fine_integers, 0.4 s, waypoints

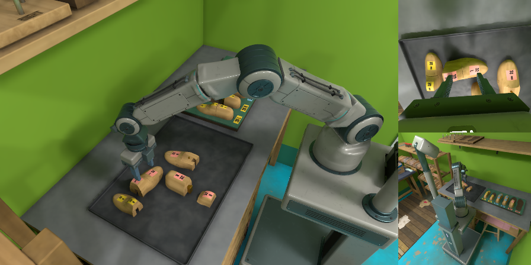R 609 316 82, -1 0 -100, -6 -100 0, 58. Base. Camera 202 727 802, 31 -63 -71, -90 -44 0
60865,31633,8231,31365,-923,-183,5782,0,0,0

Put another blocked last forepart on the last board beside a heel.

60897,31763,9542,30642,-6564,-193,5782,20,3,2
